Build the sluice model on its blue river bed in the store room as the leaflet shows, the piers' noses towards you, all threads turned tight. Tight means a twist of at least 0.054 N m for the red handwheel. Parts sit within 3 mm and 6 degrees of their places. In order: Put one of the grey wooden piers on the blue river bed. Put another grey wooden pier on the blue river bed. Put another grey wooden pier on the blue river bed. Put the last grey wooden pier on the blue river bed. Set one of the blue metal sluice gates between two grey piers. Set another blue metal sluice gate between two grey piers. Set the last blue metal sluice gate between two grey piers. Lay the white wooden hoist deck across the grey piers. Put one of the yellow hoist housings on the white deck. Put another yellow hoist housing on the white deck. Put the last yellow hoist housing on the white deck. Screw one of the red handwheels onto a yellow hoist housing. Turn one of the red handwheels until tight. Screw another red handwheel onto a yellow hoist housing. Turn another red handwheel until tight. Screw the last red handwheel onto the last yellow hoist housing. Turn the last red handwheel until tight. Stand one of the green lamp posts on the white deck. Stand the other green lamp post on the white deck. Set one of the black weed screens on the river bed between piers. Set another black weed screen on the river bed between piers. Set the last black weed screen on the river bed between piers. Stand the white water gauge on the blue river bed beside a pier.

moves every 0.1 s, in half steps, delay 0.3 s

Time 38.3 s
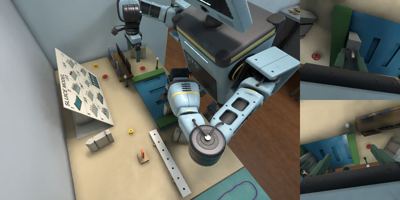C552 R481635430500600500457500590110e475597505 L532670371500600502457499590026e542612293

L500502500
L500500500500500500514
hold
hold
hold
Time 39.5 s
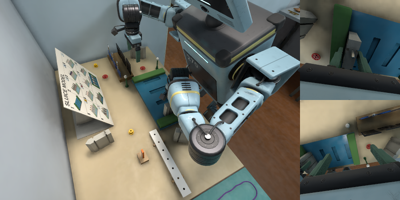C552 R481635430500600500457500590110e475597505 L532670371500600502457499590040e541610293

L500440500
L500456500
L500474500
L500488500
hold
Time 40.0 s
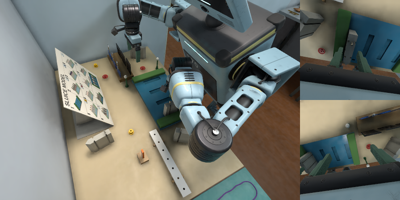C552 R481635430500600500457500590110e475597505 L532655371500600502457498590040e541602293

hold
B501500500
B508499500
B519498500
B526498500
B521499500
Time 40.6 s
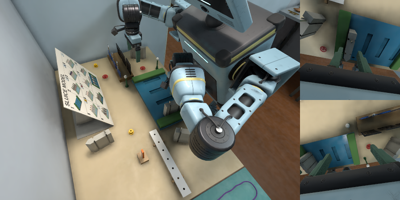C552 R481635430500600500457500590110e475597505 L532652371500600502457499590040e541599293

hold
hold
hold
hold
hold
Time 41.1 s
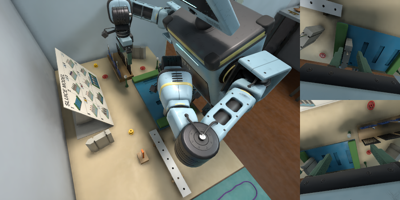C552 R470636426500600500457500590110e466597501 L522652367501600502457499590040e532600289

hold
hold
hold
hold
hold
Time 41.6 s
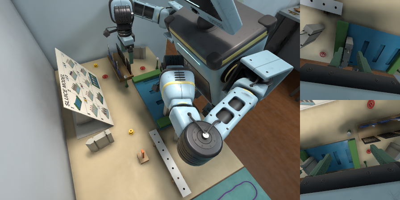C552 R472635427500600500457500590110e466597502 L523652367501600502457499590040e533600290

R500490500 L499486498
R500482500 L497472497500500500504
R491486499 L481470491
R480494500 L463478481500498500500
R464506498 L438492468500496500500
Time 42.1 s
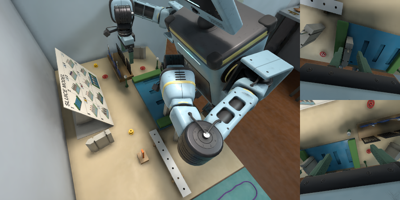C552 R472634427500600500457500590110e466597502 L524651367500600502457499590040e533599289

R455514497 L418504457500496500500
R462516497 L409510450500496500500
R475510498 L405510447501496502503e507504495
R487504499500500500500 L404510448499496503500e500502500
L404510448499496503500e492504508
